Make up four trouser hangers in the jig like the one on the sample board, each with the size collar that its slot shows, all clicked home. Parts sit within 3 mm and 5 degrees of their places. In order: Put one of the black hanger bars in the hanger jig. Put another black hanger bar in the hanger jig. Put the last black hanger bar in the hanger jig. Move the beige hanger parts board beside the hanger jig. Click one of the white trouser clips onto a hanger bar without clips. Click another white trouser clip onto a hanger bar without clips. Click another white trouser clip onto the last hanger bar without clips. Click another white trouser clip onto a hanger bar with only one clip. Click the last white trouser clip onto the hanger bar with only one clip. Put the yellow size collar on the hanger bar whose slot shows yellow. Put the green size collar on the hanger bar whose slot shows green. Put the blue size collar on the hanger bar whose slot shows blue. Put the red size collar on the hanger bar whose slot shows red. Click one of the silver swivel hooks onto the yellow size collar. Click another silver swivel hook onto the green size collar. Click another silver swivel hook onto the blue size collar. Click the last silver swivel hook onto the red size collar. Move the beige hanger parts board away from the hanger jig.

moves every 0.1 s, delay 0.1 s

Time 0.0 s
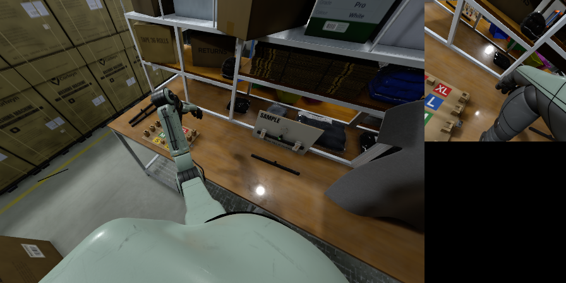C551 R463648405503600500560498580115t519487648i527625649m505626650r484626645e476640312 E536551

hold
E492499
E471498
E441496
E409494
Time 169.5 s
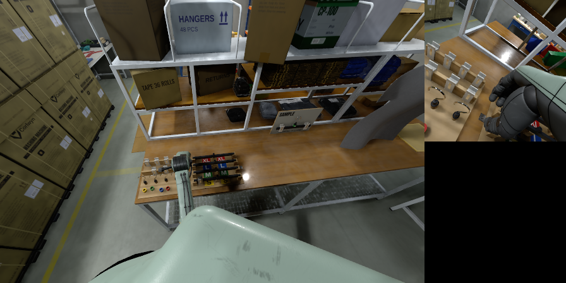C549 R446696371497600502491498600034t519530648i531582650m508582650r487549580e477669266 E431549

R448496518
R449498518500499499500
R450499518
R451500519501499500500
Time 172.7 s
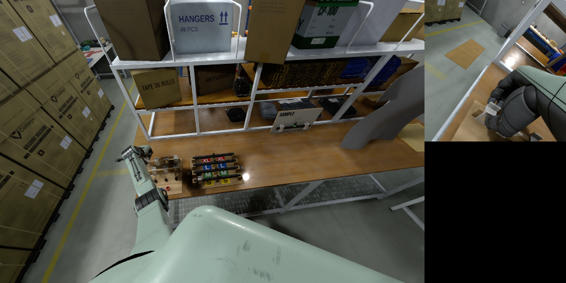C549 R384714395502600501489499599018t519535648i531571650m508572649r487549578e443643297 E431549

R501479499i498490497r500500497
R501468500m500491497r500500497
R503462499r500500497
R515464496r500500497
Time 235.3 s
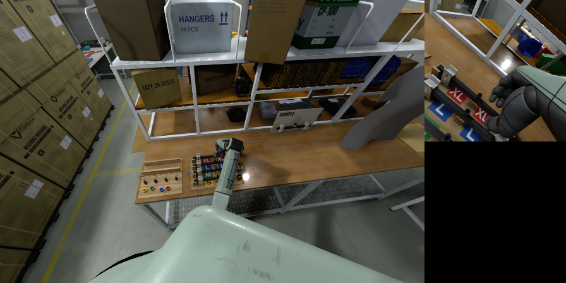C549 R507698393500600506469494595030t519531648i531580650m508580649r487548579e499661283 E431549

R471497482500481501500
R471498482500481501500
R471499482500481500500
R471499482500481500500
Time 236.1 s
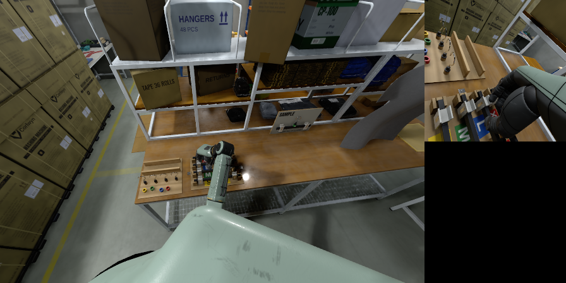C549 R482696376498600508422493563030t519531648i531580650m508580649r487548579e494664278 E431549

R469498483500481500500
R469500483500481501500
R470500485501481501500
R470501487501482500500
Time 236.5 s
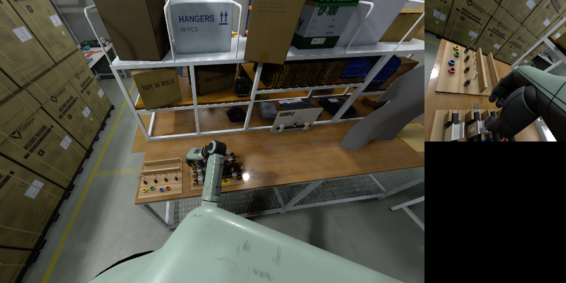C549 R469696369496600508408493538030t519531648i531580650m508580649r487548579e491664279 E431549

R469501488500482500500
R469501489500481500500
R468500490501481500500
R468501489501482500500
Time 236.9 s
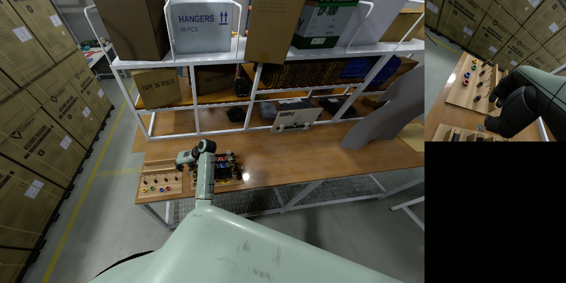C549 R455696364494599509401494510030t519531648i531580650m508580649r487548579e486663282 E431549

R468502487501482500500
R468502487501482500500
R469503489501482500500
R470504489501482500500
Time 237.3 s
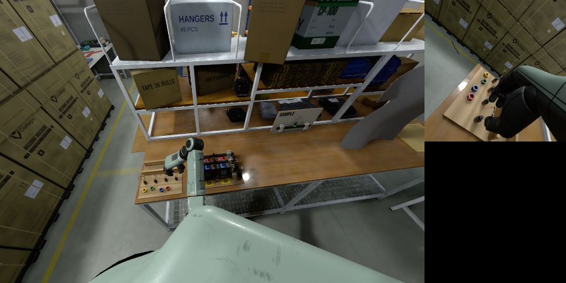C549 R441697358493599509402495482030t519531648i531580650m508580649r487548579e480661285 E431549

R470504489501482500500
R469503490501482500500
R468504492500481500500
R468505492501481500500
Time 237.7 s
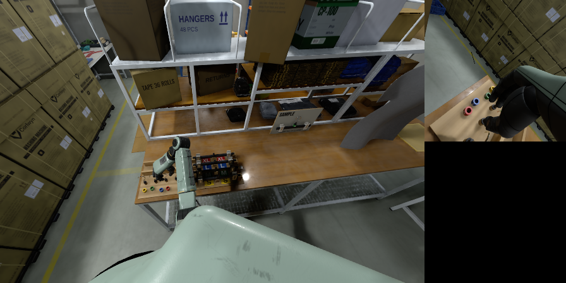C549 R428699354491599508411496454030t519531648i531580650m508580649r487548579e473658289 E431549

R468506491501482500500
R466507491501482500500
R463509491501482500500
R458513489501484500500
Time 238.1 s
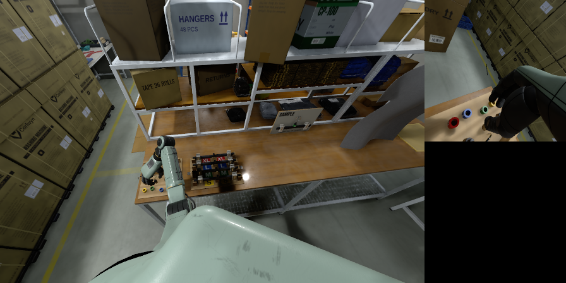C549 R413702351490599507428497431030t519531648i531580650m508580649r487548579e463653294 E431549

R455518489501485500500
R461523491501489500500
R471526495501494500500
R484524499
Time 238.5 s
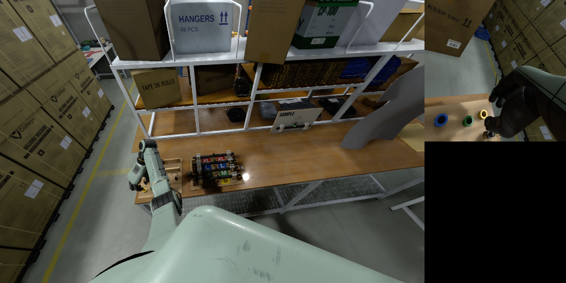C549 R395712347489599505443498418030t519531648i531580650m508580649r487548579e452646298 E431549

R494518501
R500511501
hold
hold
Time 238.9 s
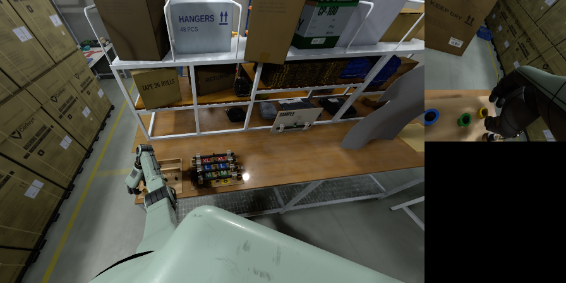C549 R392718347489599505444498417030t519531648i531580650m508580649r487548579e450644300 E431549

hold
R502507500i500498500m500499500
R505515500500499500500t500504500i500495500m500496500
R504518500i500495500
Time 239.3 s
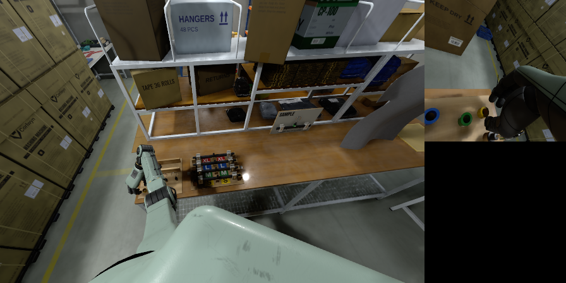C549 R393721347489599506444498417029t519532648i531579650m508579649r487548579e450643300 E431549

R502516500t500504500i500495500m500496500
R501510500t500503500i500495500m500496500
Rt500503500i500495500m500496500
Rt500503500i500494500m500495500
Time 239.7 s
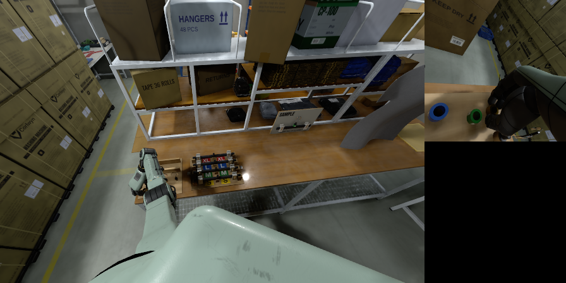C549 R394726347489599505445498417019t520536648i531574650m508574650r487548579e450642302 E431549

Rt500499500i500494499m500501500
Rt500503499i500498499m500499499
R501502500t501509497i499497498m499497498r500500498
Rt502515496i499495498m499493498r500500496
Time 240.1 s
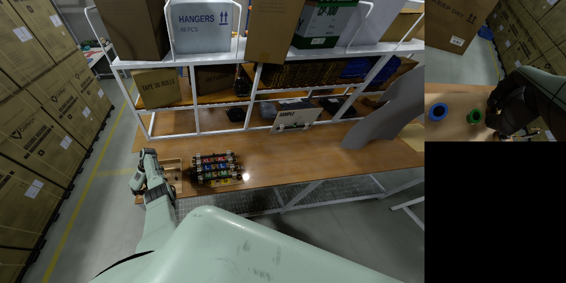C549 R394726347489599505445498417017t519536648i531570650m508573649r487548579e450642302 E431549

Rt501515496i499493498m500493498
R500499500r500500496
R500490501m500493497r500500497
R501478501r500500497
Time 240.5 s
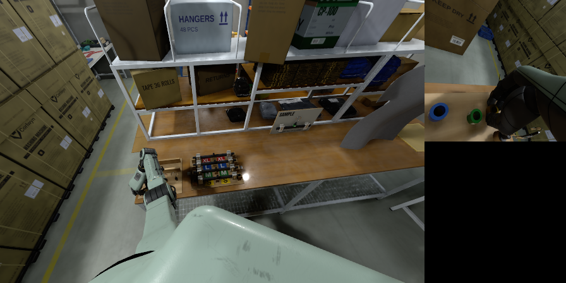C549 R394725347489599505445498417013t520539648i531570650m508572650r487549574e450643301 E431549

R503467499r500501497
R507461497500502500500
R521466501499506499500r500501497
R534475506498511499500
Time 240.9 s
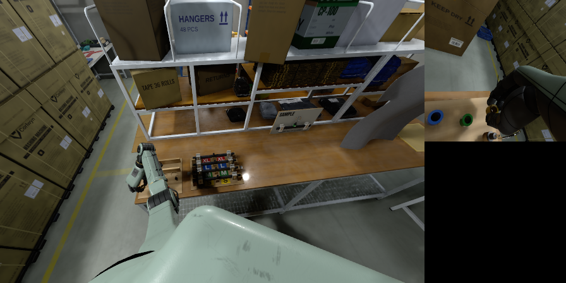C549 R396711347489599507443499418013t520539648i531570650m508572650r487550571e455649296 E431549

R538483507498515499500r500501497
R535488505497517498500
R530492504497518498500
R526494505497518498500
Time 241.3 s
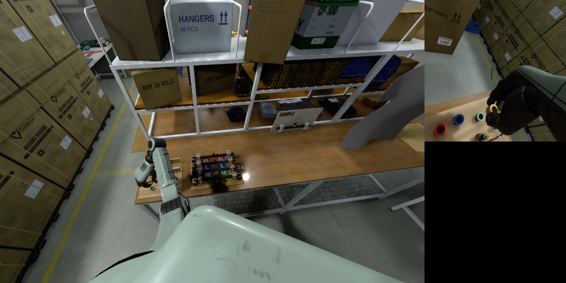C549 R412703349492600506425498434013t520539648i531570650m508572650r487551568e465655291 E431549

R524495504498518498500
R524494504498518499500
R524495504498518499500
R523495503498518498500
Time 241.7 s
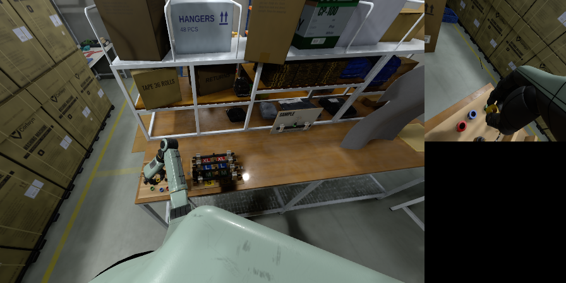C549 R423701350495600504410497458013t520539648i531570650m508572650r487551568e473660286 E431549

R523496503498518498500
R523496504498517499500
R524496504498517499500
R524497503498518498500
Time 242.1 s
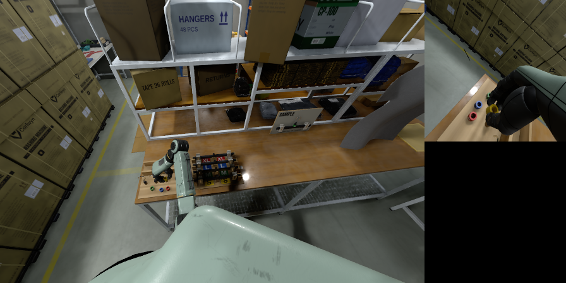C549 R433699352498600502401498484013t520539648i531570650m508572650r487551568e478663281 E431549

R524497504498518498500
R525497504498518498500
R525497504498517498500
R525498504498517498500
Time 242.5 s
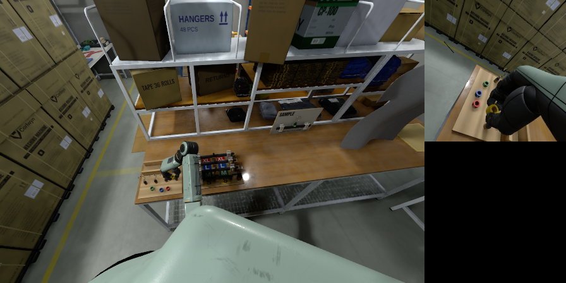C549 R444697353500600498401500512013t520539648i531570650m508572650r487551568e482665276 E431549

R524498505498518498500
R523499504498518498500
R524498504498517498500
R525497504498517499500
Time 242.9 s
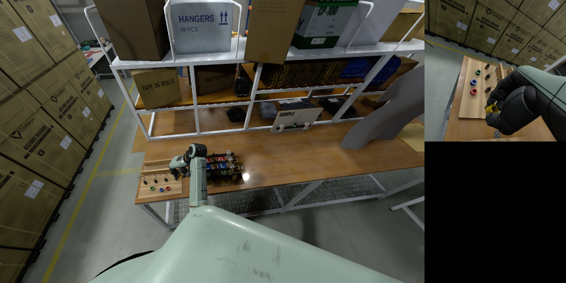C549 R454696355501600495408503539013t520539648i531570650m508572650r487551568e485667273 E431549

R526498504498518499500
R526499504498518498500
R526499504498518498500
R526499504498518498500
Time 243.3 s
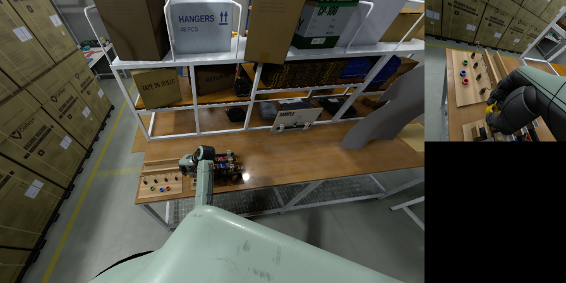C549 R466695357501600491422506563013t520539648i531570650m508572650r487551568e488668270 E431549

R525500503498517498500
R526501503498517498500
R526501504498518498500
R525500505498518498500
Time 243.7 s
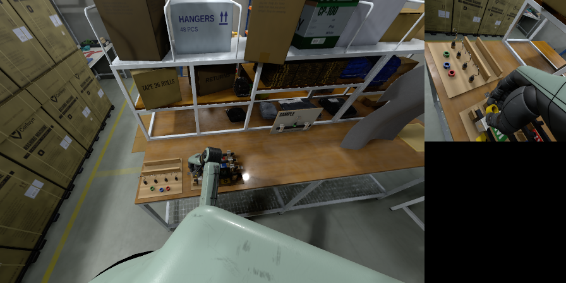C549 R477695359500599487443510581013t520539648i531570650m508572650r487551568e490668268 E431549

R525501504498517498500
R527503504498517498500
R532505504498518498500
R536506504498517497500
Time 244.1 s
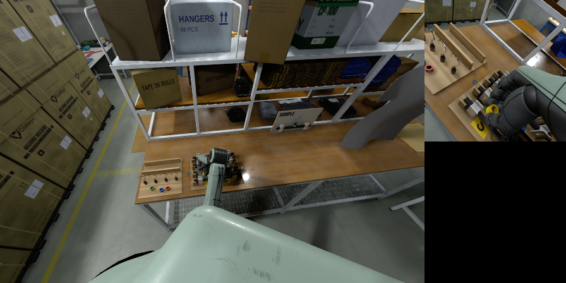C549 R489696361498599484467514593013t520539648i531570650m508572650r487551568e492668267 E431549

R537510505499514498500
R534514505500510499500
R523516504500506499500
R510516503
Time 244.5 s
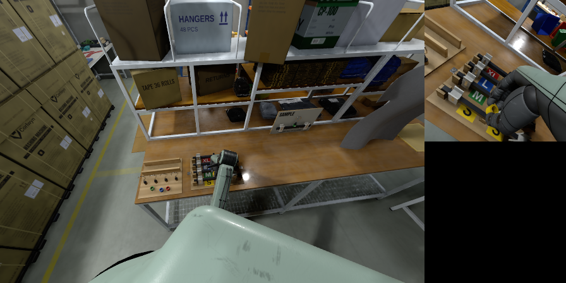C549 R504702363496598483487517598013t520539648i531570650m508572650r487551568e495668267 E431549

R503511501500500499500
R500504499500500499500
hold
hold
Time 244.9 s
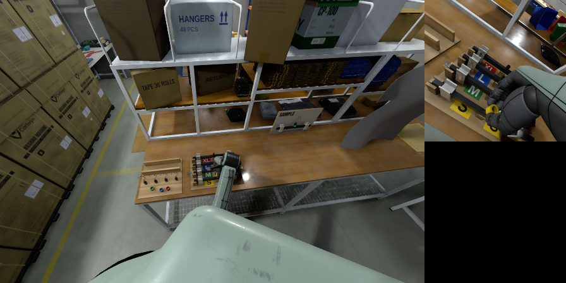C549 R506705363497598482488517598013t520539648i531570650m508572650r487551568e495668267 E431549

R500503501
R500505502501500500500
R498503499t500512497i498494498m500492496r500501500
R497501496
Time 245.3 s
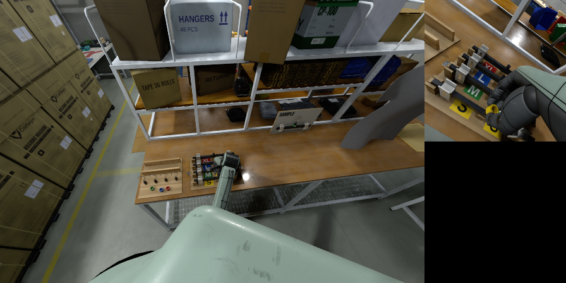C549 R506707364497599483488516598013t520539648i531570650m508572650r487551568e494668266 E431549

R497502497501500499500
R499503498503500498500
R499504498507500495500
R498503497510500493500
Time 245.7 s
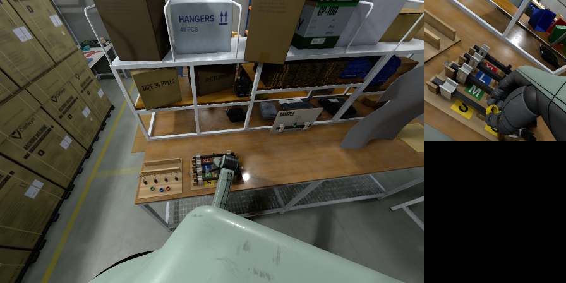C549 R505708363499599487488513598014t520538648i531569650m509571649r487551568e492670261 E431549

R498501497508500495500
hold
hold
R500501501
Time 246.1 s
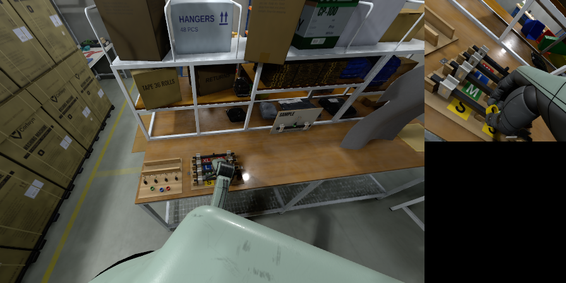C548 R505708363506600496489505599014t520538648i531569650m509571649r487552568e491671257 E431549

hold
hold
hold
R499500499
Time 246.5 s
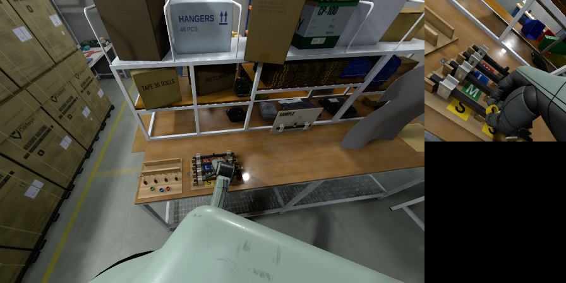C549 R505709363505600496489505599014t520538648i531569650m509571649r487552568e491671257 E431549

hold
R500500500
hold
hold
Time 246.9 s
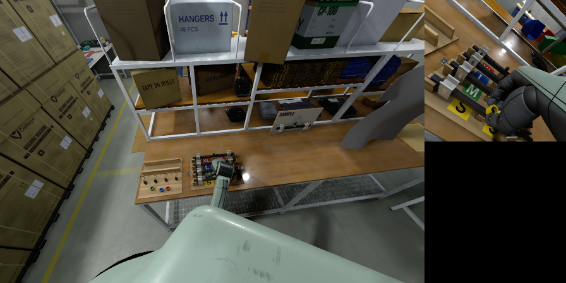C549 R504709362505600496489505599014t520538648i531569650m509571649r487552568e491671256 E431549

R499502498505500496500
R499505497509500493500
R499506497507500495500
R499506499
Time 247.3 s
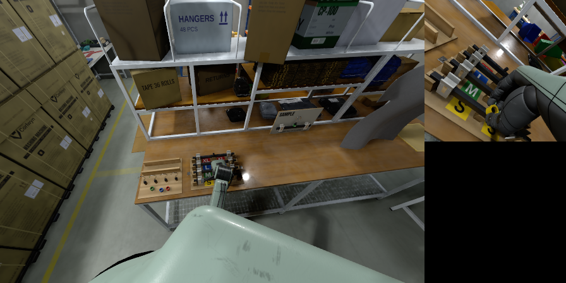C549 R504710362511599503489498599014t520538648i531569650m509571649r487552568e488672250 E431549

R500505501
hold
hold
hold
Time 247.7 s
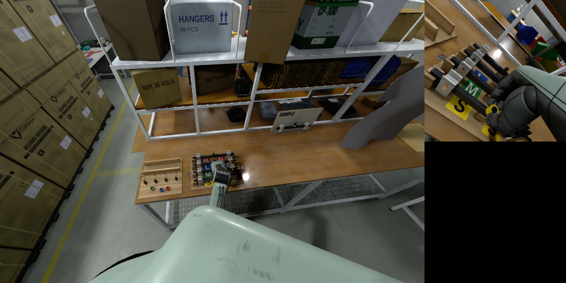C549 R504712362512599505489497599014t520538648i531569650m509571649r487552568e488672249 E431549

R500499499t500510497i499496499m499495498
Rt500504499i500499499m500498499
R500499500t500499500i500501500m501500500
Rm501501500
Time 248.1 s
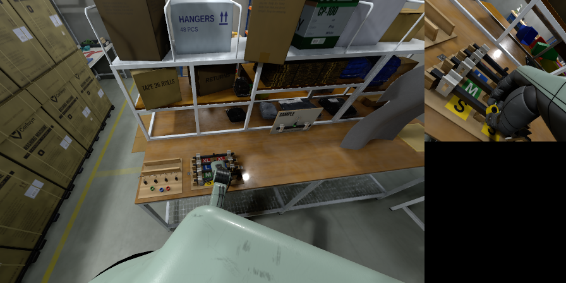C549 R505711362512599505489497599015t520537648i531570650m508572649r487552568e488672250 E431549

Rt500499500i500501500m500501500
Ri500501500
Rt500497500i500503500m500503500
Rt500494500i500508500m500507500r500499503
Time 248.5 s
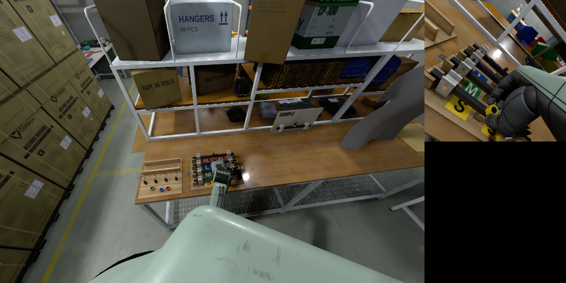C549 R505711362512599505489497599018t519536648i531572650m509574649r487552568e488672250 E431549

R500498500t500495500i500509500m500507500r500497507
R499488500t500498500i500506500m499504500r500497508
R496478499t500501500i500502500r500499507
R486473496500502501500r500500505
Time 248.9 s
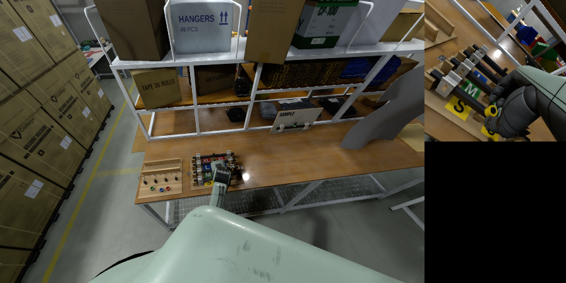C549 R504708362512599505489497599031t519531648i531581650m508581649r487548575e488672250 E431549

R474474492500504501500
R462482489500508502500r500500502
R455490487501512503500
R453495487502515503500
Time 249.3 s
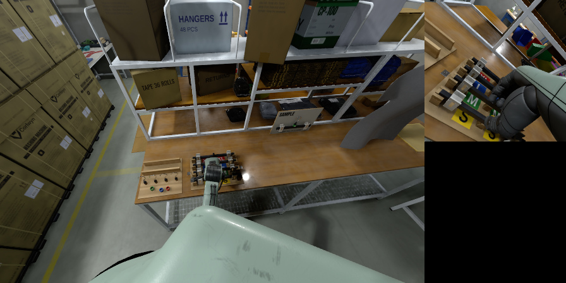C549 R491698359510599504499496600030t519532648i531581650m508581649r487549579e486672246 E431549

R454498488502517504500
R456500490501517504500
R456501492501517504500
R455502495502517505500
